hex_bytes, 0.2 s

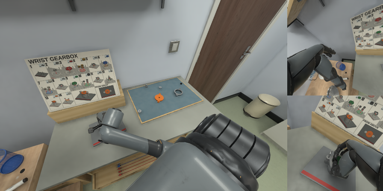R -241 538 287, -24 97 -10, -53 -4 84, 3, tips 18 31 108, 25 57 110, 6 45 63, -14 42 56. L -438 170 120, 0 100 0, 88 0 -47, 96, tips 17 13 122, 29 -106 123, 6 -107 125, -18 -107 121. Base. Head -38 45. Camera 602, 0 71 71, 100 0 0

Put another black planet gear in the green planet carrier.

800800800800800800F3C8037DA80680082D809800800800800800800800800800800800800000800800800800800800800800800800800800800800800800800
